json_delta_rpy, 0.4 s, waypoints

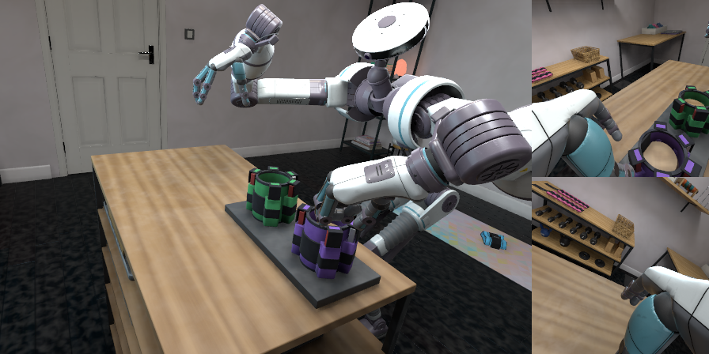R 732 19 259, 0 0 -100, 100 0 0, 119, tips 21 -13 152, 30 130 154, 6 130 155. L 649 609 171, -14 -42 -90, -95 32 0, 25, tips 21 -26 153, 22 -89 155, 8 -54 93. Camera 980 1054 463, -34 -86 -39, -94 33 10

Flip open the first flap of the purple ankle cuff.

{"right": {"position": {"x": 0.2, "y": -0.2, "z": -0.1}}, "left": {"position": {"x": -1.7, "y": -4.7, "z": -30.0}, "rotation": {"roll": -8.3, "pitch": 2.5, "yaw": -0.3}, "grip": 0.22, "thumb": {"thumb_x": 0.1, "thumb_y": 0.4, "thumb_z": 0.1}, "index": {"index_x": -0.1, "index_y": 0.3, "index_z": 0.0}, "middle": {"middle_x": 0.7, "middle_y": 0.0, "middle_z": -0.3}}}
